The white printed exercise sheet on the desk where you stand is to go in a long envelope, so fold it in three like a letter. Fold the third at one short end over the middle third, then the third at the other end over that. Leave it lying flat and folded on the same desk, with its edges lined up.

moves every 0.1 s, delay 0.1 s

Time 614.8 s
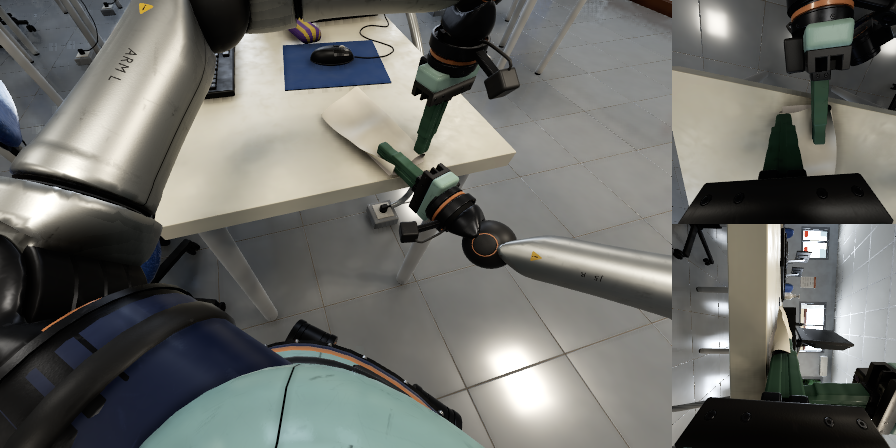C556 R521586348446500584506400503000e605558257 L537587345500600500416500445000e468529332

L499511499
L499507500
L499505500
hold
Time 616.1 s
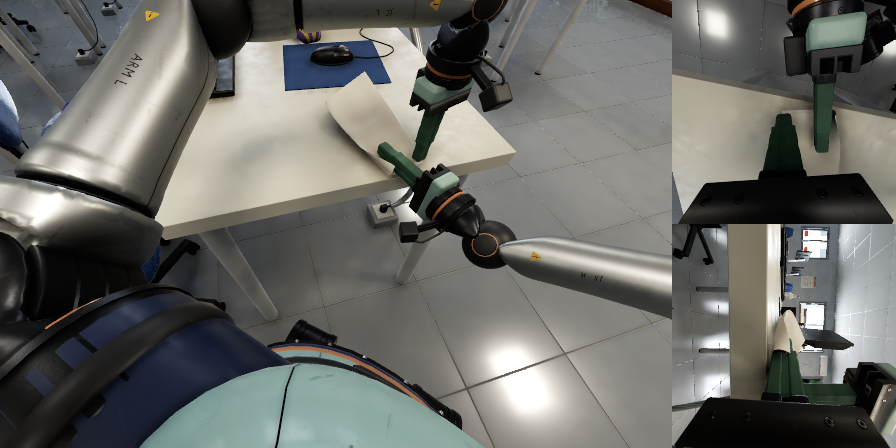C556 R522586348446500584506400503000e605558257 L537589344500600500416500445000e468530332

L497490504
R500501500 L494493509
L494501509
L496508506
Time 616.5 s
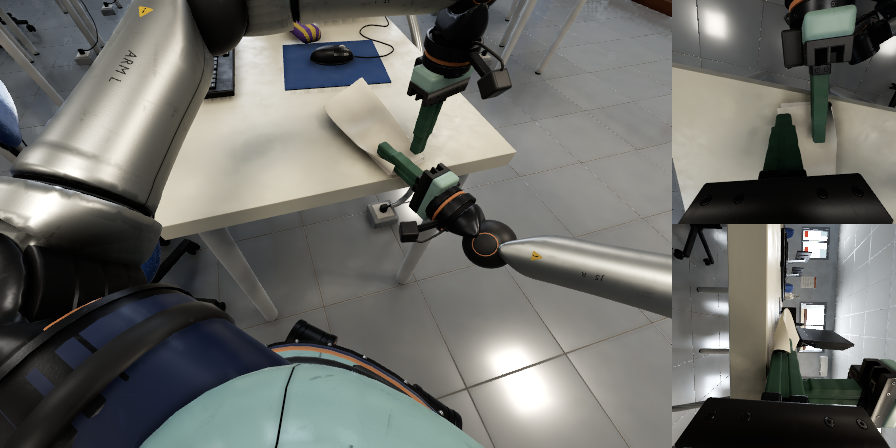C556 R522586348446500584505400503000e605558257 L535586347500600500416500445000e466529332

R500502500 L499512503
L500512501
hold
hold
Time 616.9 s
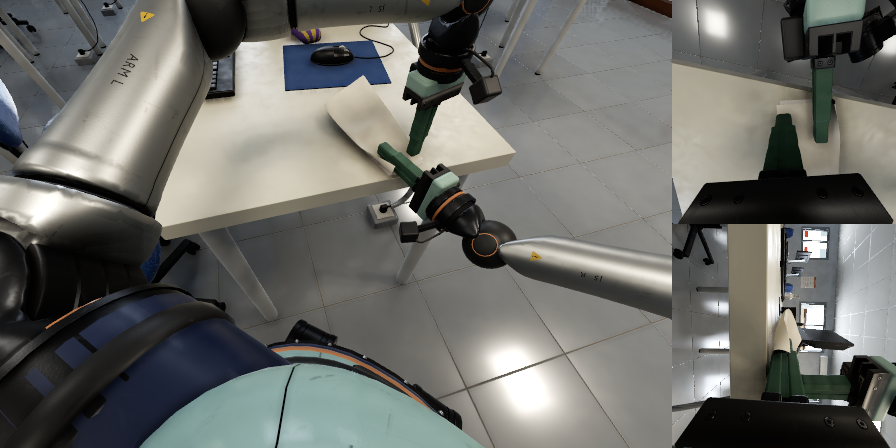C556 R522586348446500584505400503000e605558257 L535589348500600500416501445000e466530333

L500501500
L499494501
L497491505
L495493509
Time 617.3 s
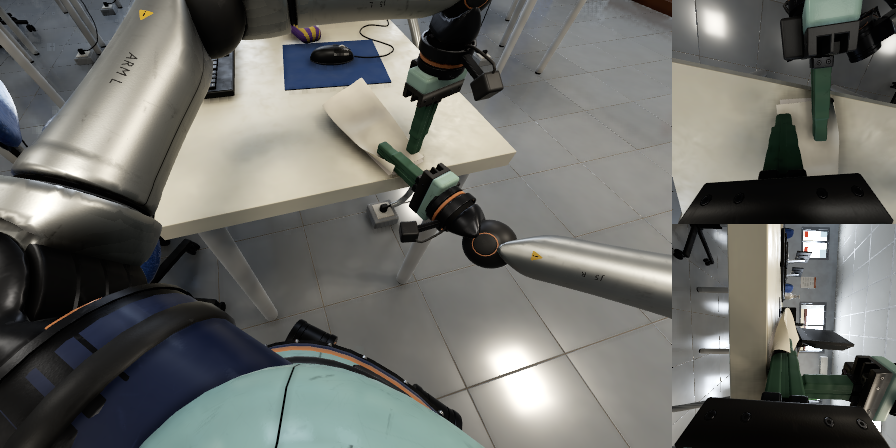C556 R522586348446500584505400503000e605558257 L534586348500600500416500445000e466530333

L495502508
L496509506
L498512503
L499512501
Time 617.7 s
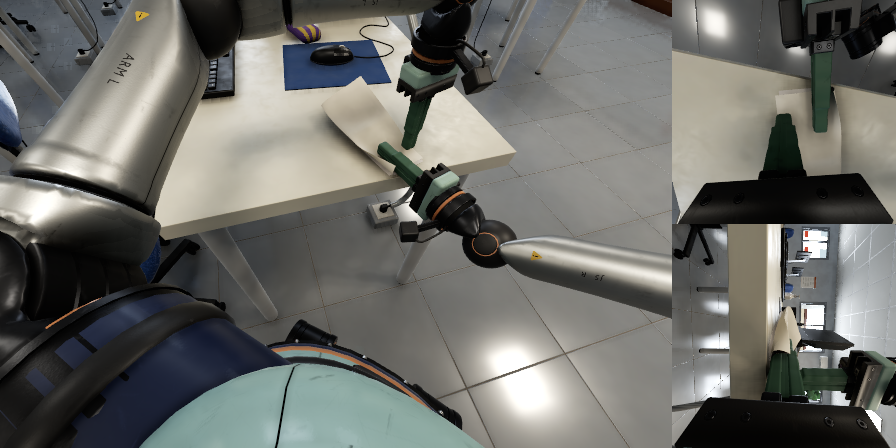C556 R522586348446500584505400503000e605558257 L533588351500600500416500446000e464531333

L500509501
L500506500
L500500500
L499492501
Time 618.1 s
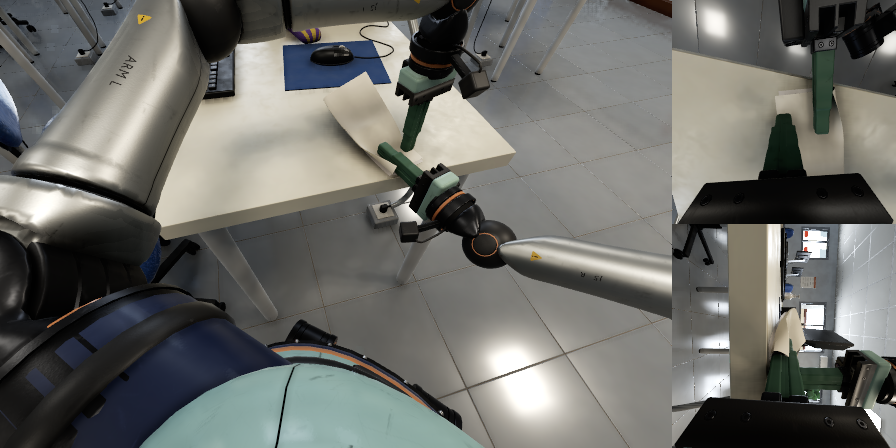C556 R522586348446500584506400503000e605558257 L533589351500600500416500445000e464531333

L497490505
L495493509
L495502508
L497509505
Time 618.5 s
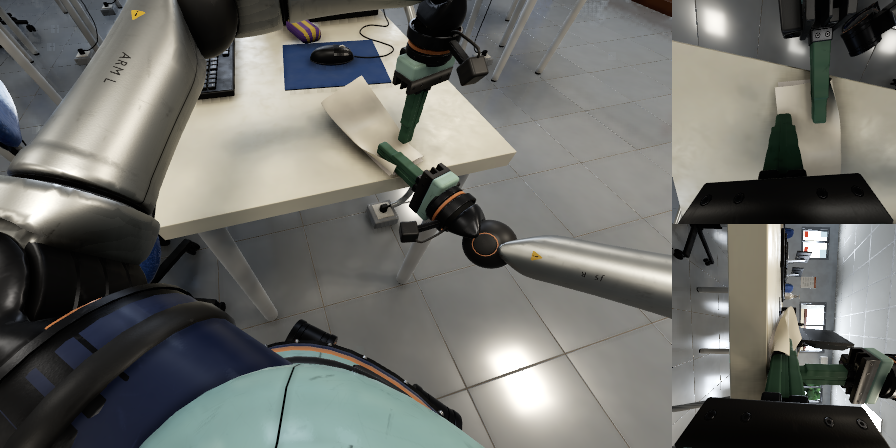C556 R522586348446500584505400503000e605558257 L531586354500600500416500445000e463530333

L499513503e499502500
L499512502
L499512501
L499509500
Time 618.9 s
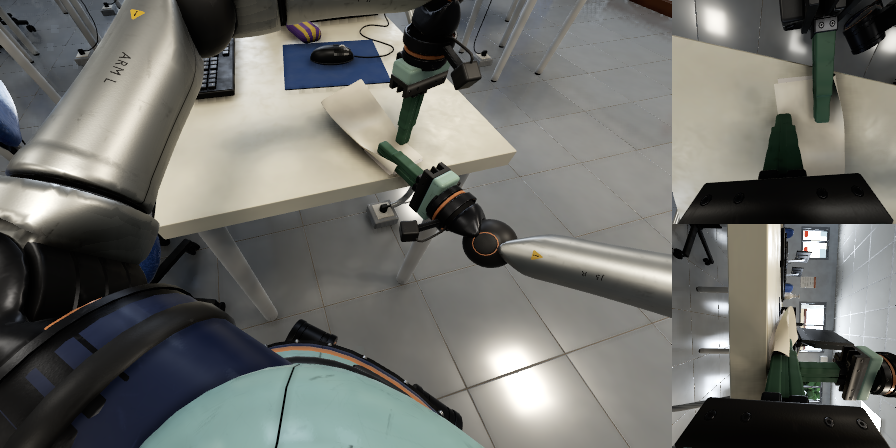C556 R522586348446500584506400503000e605558257 L531588355501600500416501445000e463530333

L499500500
L499492501
L497490504
L495493508
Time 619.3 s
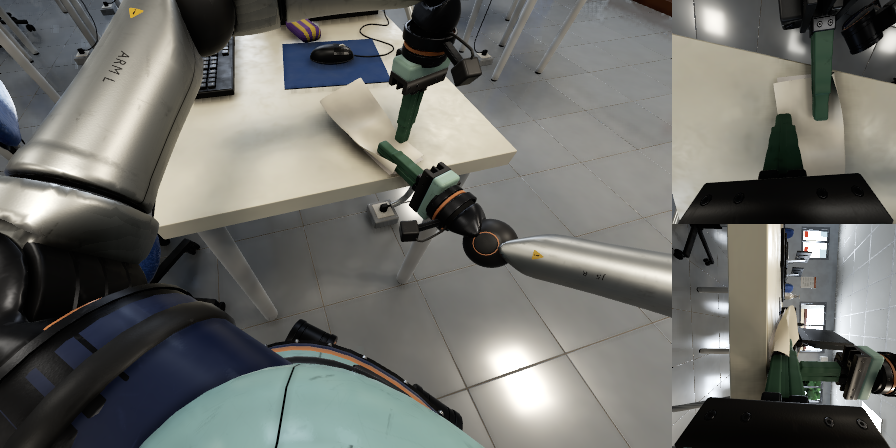C556 R522586348446500584506400503000e605558257 L530586355500600500416500446000e463529333

L495502508
L497509506
L499513503
L500511501
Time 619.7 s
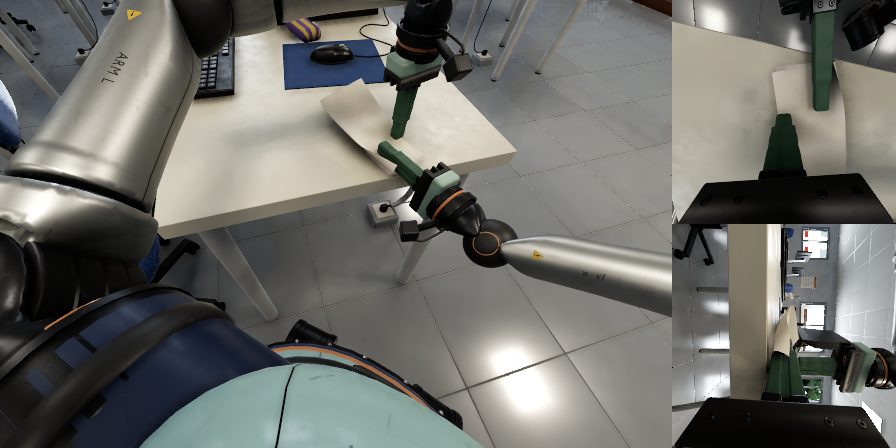C556 R522586348446500584505400503000e605558257 L529588358500600500416500445000e462531334

L500507500
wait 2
L500499500
L499492501
L497490505
